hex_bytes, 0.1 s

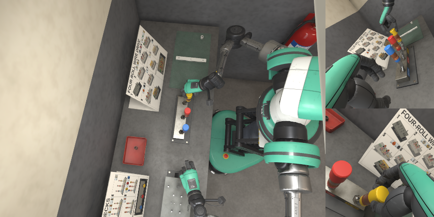R 92 1101 407, -1 100 1, -99 -2 14, 21, tips 15 28 124, 24 61 125, 4 68 125, -10 43 56, -22 42 51. L 78 1073 22, -9 91 39, 20 40 -89, 37, tips 15 -21 124, 24 -73 125, 6 -73 125, -10 -41 66, -21 -40 59. Base. Camera 1281, -5 96 29, 100 5 0

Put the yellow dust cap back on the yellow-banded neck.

801801816800800800EF08008008008008008008008008008008008008008008008008008008008008009CA800800800800800800800800800800800800800800800800800800
